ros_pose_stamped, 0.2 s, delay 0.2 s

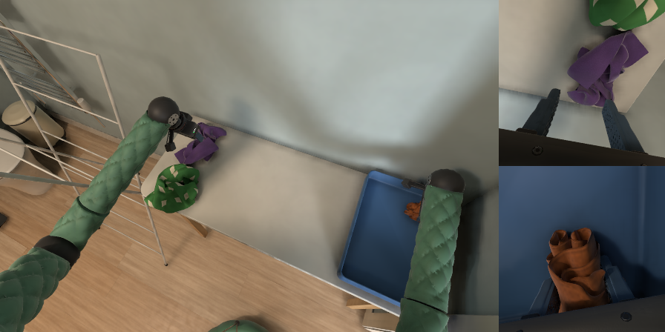R 870 -394 26, -1 -16 -99, 100 0 -1, 44. L 758 441 191, 30 1 -95, 0 100 1, 55. Base. Camera 368 -44 953, 41 27 -87, 43 -90 -8
right_pose: {position: {x: 0.8698, y: -0.3942, z: 0.0257}, orientation: {x: 0.703, y: 0.707, z: -0.058, w: 0.054}}
right_gripper: {position: 0.0445}
left_pose: {position: {x: 0.7575, y: 0.4411, z: 0.1912}, orientation: {x: -0.001, y: 0.989, z: 0.003, w: 0.150}}
left_gripper: {position: 0.0551}
base: {forward: 0.0000, left: 0.0000, turn_left: 0.000}

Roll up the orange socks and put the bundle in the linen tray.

right_pose: {position: {x: 0.8700, y: -0.3937, z: 0.0254}, orientation: {x: 0.703, y: 0.707, z: -0.057, w: 0.055}}
right_gripper: {position: 0.0585}
left_pose: {position: {x: 0.7576, y: 0.4411, z: 0.1911}, orientation: {x: -0.001, y: 0.989, z: 0.003, w: 0.150}}
